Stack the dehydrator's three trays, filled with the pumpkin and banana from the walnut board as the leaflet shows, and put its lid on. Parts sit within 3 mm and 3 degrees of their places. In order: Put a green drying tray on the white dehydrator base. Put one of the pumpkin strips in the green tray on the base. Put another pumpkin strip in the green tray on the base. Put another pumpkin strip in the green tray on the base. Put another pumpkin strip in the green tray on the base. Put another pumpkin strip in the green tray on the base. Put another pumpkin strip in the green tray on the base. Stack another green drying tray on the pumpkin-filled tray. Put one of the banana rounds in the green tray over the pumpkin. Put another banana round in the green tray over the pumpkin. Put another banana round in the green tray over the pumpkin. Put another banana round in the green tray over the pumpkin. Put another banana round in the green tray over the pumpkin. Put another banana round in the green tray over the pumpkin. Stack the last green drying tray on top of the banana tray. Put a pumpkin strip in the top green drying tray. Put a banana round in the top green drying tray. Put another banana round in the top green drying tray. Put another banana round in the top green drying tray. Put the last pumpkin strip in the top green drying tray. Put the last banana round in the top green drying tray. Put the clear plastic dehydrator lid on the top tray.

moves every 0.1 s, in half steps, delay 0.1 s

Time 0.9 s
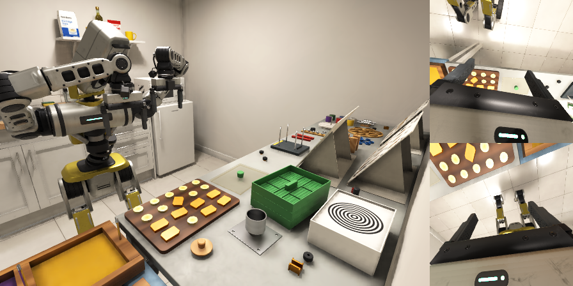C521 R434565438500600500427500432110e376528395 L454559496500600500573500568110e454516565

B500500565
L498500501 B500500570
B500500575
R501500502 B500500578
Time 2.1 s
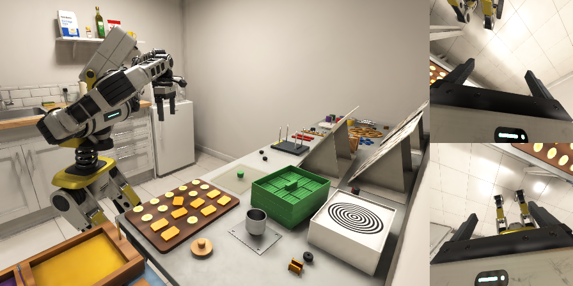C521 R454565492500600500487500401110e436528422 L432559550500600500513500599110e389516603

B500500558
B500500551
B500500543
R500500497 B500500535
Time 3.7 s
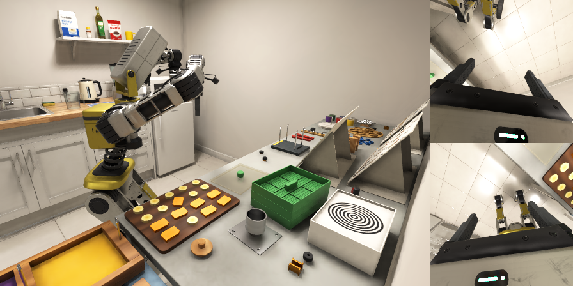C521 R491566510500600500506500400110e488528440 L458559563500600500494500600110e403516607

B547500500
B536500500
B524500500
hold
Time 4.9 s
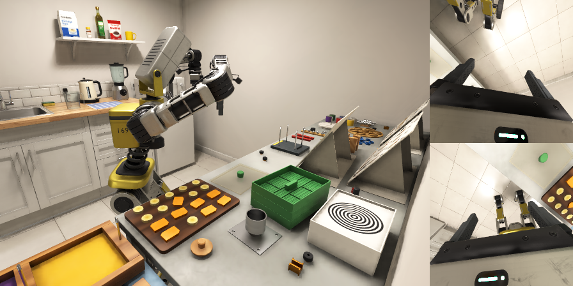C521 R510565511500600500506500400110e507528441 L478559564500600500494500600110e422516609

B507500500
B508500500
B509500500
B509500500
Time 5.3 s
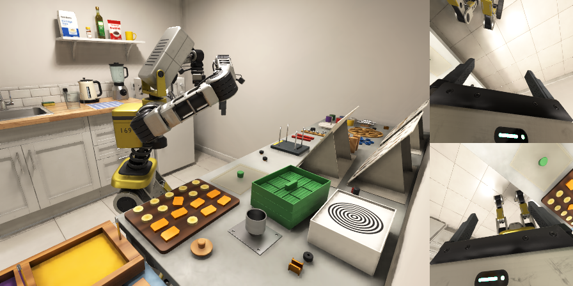C521 R513565512500600500506500400110e511528442 L481559564500600500494500600110e426516609

B509500500
B510500500
B510500500
B510500500
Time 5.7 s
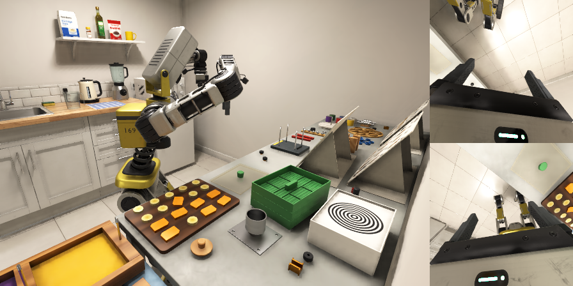C521 R518566512500600500506500400110e515528442 L486559564500600500494500600110e430516609

B511500500
B511500500
B511500500
B511500500
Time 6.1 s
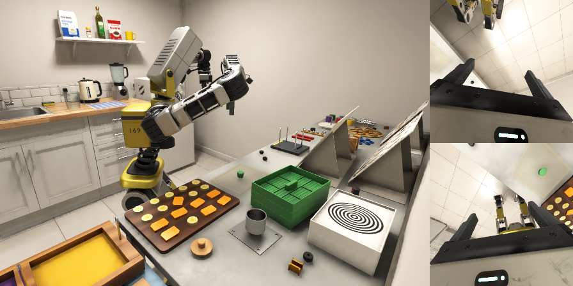C521 R523566512500600500506500400110e520528442 L490559565500600500494500600110e435516609

B510500500
B510500500
B510500500
B510500500
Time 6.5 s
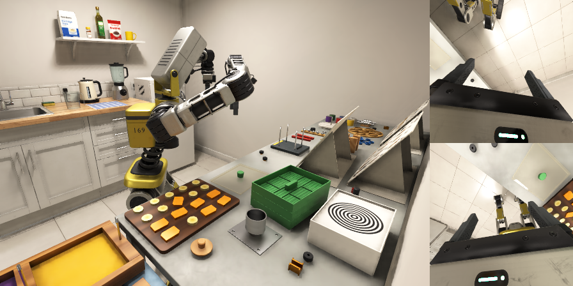C521 R527565512500600500506500400110e524528442 L495559565500600500494500600110e439516610

B509500500
B508500500
B508500500
B507500500
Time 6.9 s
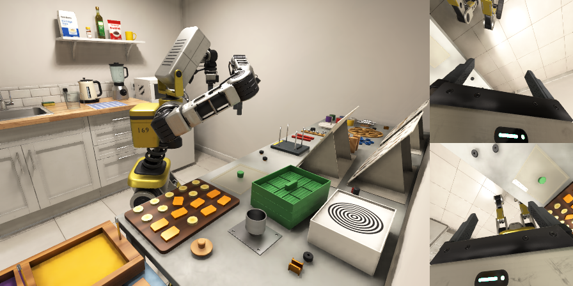C521 R531565513500600500506500400110e528528443 L498559565500600500494500600110e443516610

B506500500
B506500500
B505500500
B504500500
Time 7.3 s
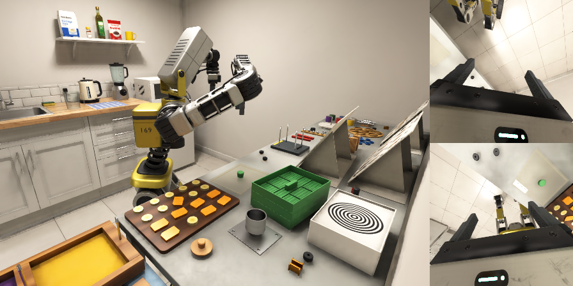C521 R533566513500600500506500400110e531528443 L501559565500600500494500600110e446516610

B503500500
hold
hold
hold
hold
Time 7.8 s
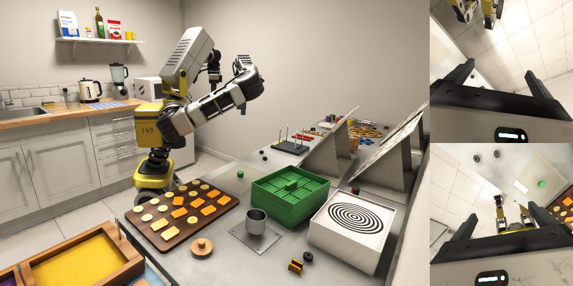C521 R534565513500600500506500400110e531528443 L502559565500600500494500600110e446516610

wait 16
B500500497
B499500487
B497500471
B495500454
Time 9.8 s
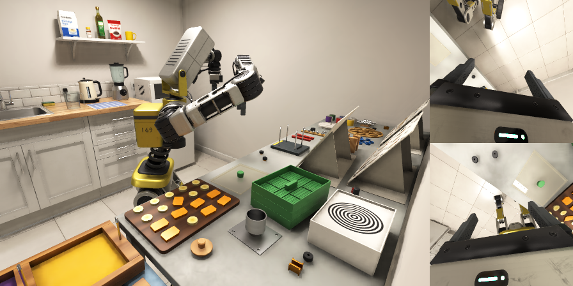C521 R534566509500600500502500400110e528528439 L504559563500600500498500600110e451516610

R500500497 L500500497 B493500442
B492500436
B493501435
B494501439
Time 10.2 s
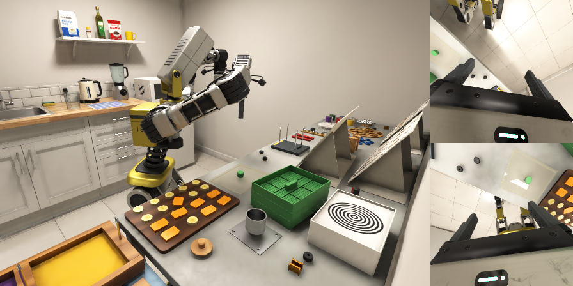C521 R532565493500600500483500401110e513528426 L512559552500600500517500599110e469516608

B494500448
B496500461
B498500478
B499500492
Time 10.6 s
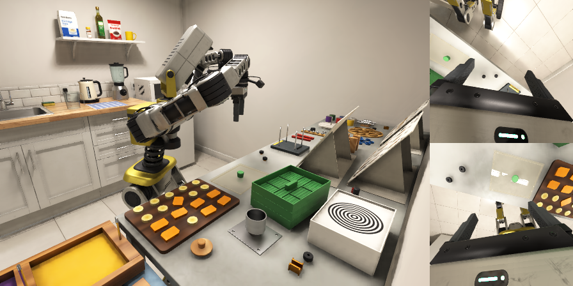C521 R529565483500600500471500404110e502528418 L517559544500600500529500596110e480516605

R500500503 L500500503 B500500496
B500500492
B500500486
B500500480
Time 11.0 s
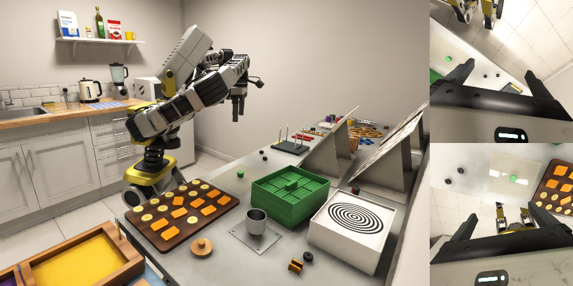C521 R528566482500600500469500405110e500528417 L518559542500600500531500595110e483516604

L502500499 B500500475
R502500499 B500500470
B500500465
B500500460
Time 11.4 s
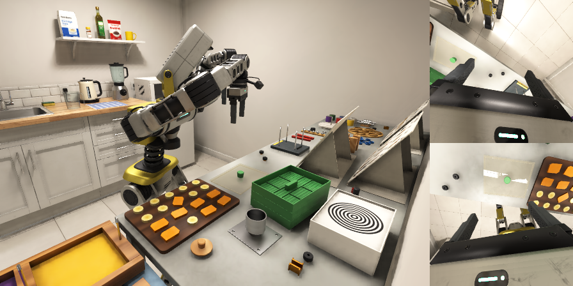C521 R526565474500600500461500408110e493528413 L521559535500600500539500592110e492516600

B500500455
B500500451
B500500447
B500500443
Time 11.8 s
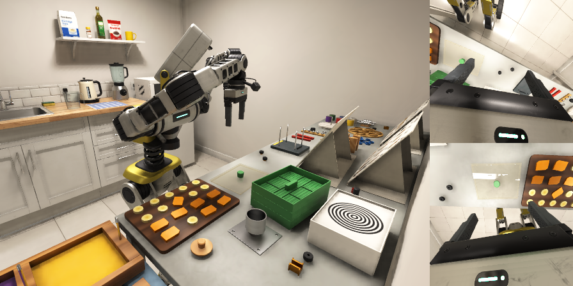C521 R521565461500600500446500416110e479528406 L527559522500600500554500584110e506516592

B500500440
B500500436
B500500432
R499500498 B500500429
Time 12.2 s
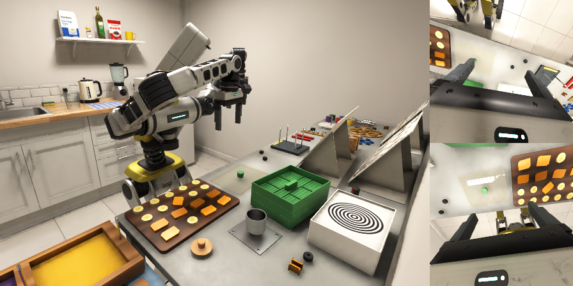C521 R514565448500600500432500427110e461528401 L529559507500600500568500573110e523516578

B500500426
B500500424
B500500422
B500500420
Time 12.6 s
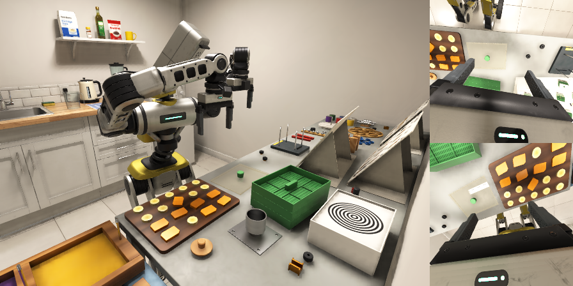C521 R500566433500600500417500444110e438528400 L529559488500600500583500556110e540516558

L499500498 B500500417
B500500416
B500500415
B500500415
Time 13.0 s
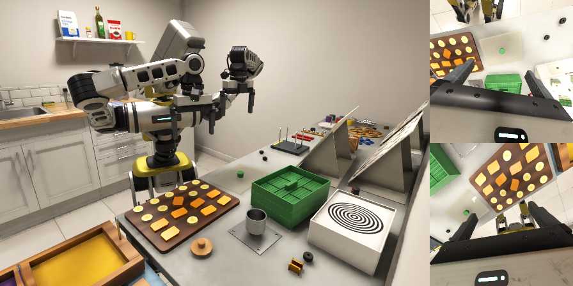C521 R479566420500600500405500470110e414528405 L523559464500600500595500530110e552515532

B500500414
B500500414
B500500414
B500500415
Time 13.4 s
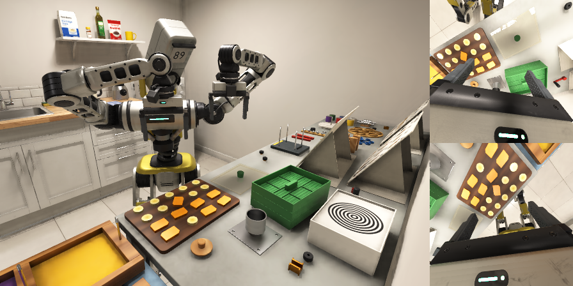C521 R458566414500600500400500496110e390528416 L511559445500600500600500504110e557515503

B500500416
B500500417
B500500418
B500500420
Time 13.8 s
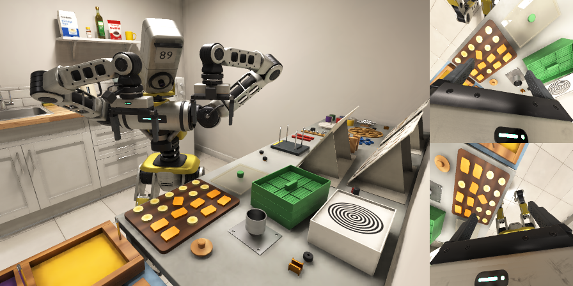C521 R439566413500600500402500518110e371528433 L497559431500600500598500482110e554515474

B500500422
B500500424
B500500427
B500500430
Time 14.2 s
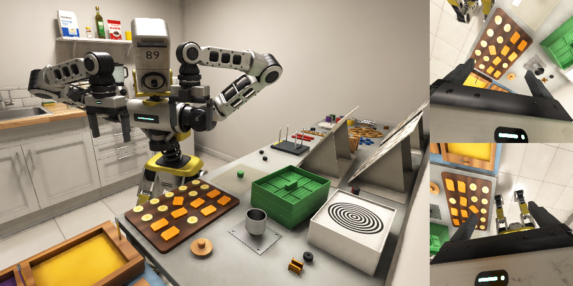C521 R417566417500600500410500543110e358528451 L478559420500600500590500457110e546515450

B500500433
B500500437
B500500441
L502500499 B500500444
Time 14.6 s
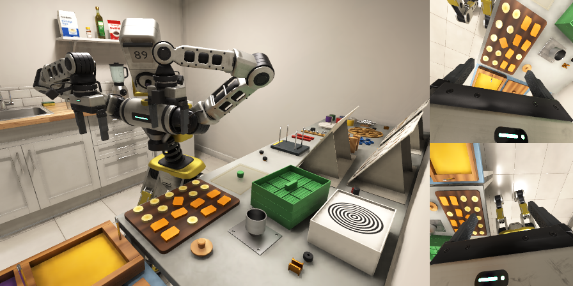C521 R404566423500600500418500557110e351528469 L465559415500600500582500443110e534515431

B500500448
B500500453
R502500499 B500500457
L501500502 B500500462
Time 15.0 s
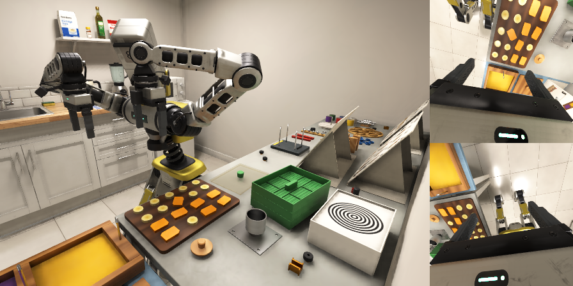C521 R392566430500600500428500570110e347528483 L451559413500600500572500430110e524516418

B500500467
B500500472
B500500476
B500500481
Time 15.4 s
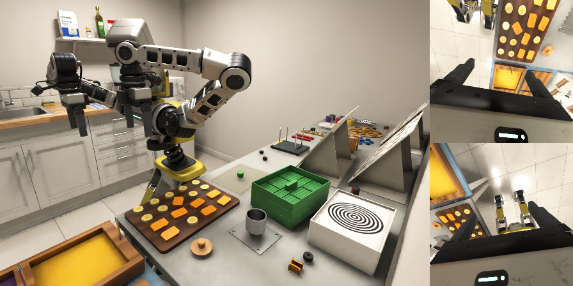C521 R387566435500600500434500575110e347528492 L444559413500600500566500424110e516516412

B500500487
R502500499 L502500499 B500500493
B498500497
B489500499
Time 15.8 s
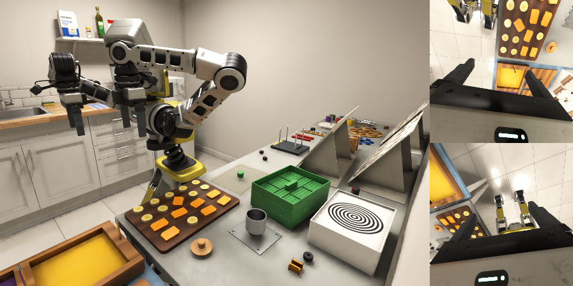C521 R386566436500600500436500577110e347528494 L443559413500600500564500423110e514516410

B474500500
B460500500
B452500500
B452500500
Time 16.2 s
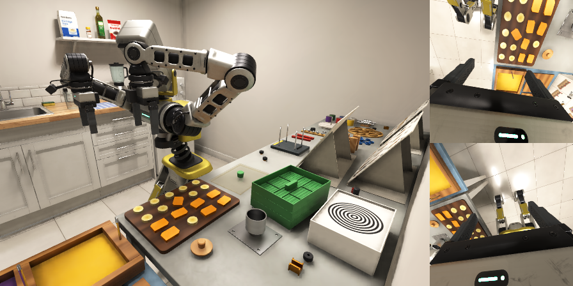C521 R398565446500600500436500577110e358528504 L455558423500600500564500423110e526516420

B460500500
B474500500
B490500502
B500500513
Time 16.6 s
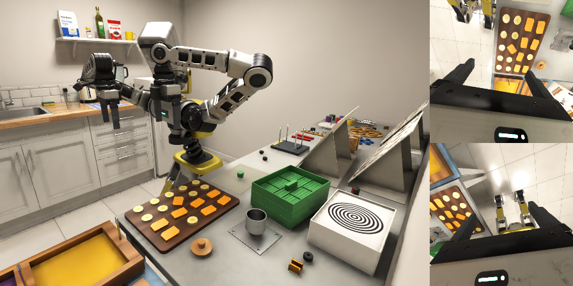C521 R408565454500600500435500576110e368528512 L465558431500600500565500424110e536516428

B503500530
B502500546
L504500502 B500500557
R503500500 L503500500 B499500562
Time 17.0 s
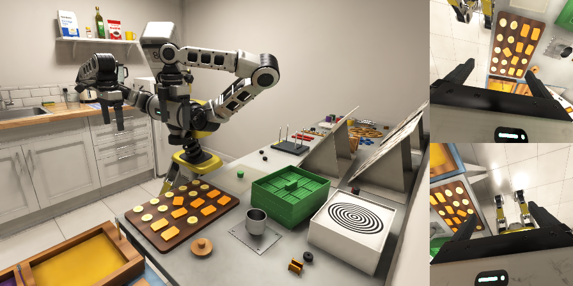C521 R415566446500600500427500568110e369528499 L475559431500600500573500432110e546516437

B499500560
B500500551
B500500536
R497500500 B500500518
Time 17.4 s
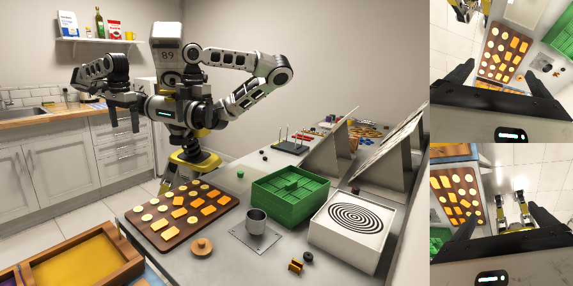C521 R427566440500600500417500556110e373528484 L488559433500600500583500444110e557516450

L497500500
hold
hold
hold
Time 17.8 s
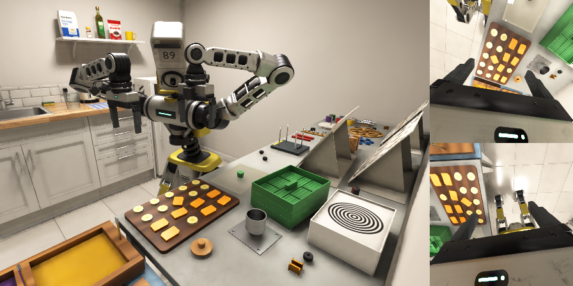C521 R427566439500600500417500555110e373528484 L488559433500600500583500445110e557516451

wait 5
L502500499
R498500504 L508500497500496500500
R496500508 L518502494500492500497
R491500514 L533504488500484500500
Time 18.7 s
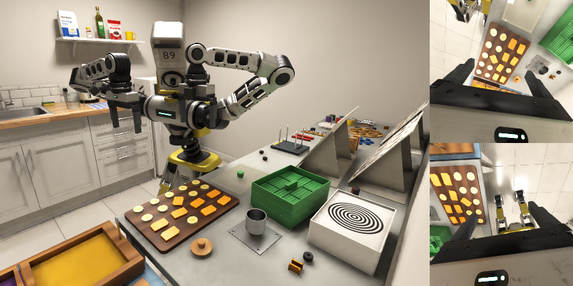C521 R426566441500600500417500555110e372528484 L491559432500600500586500448107e559518451

R485500521 L549504482500478500497
R482500526 L562506477500472500500e537548510
R480500530 L568508475500468500497e535538531
R478500531 L573506474499466498500e531524552
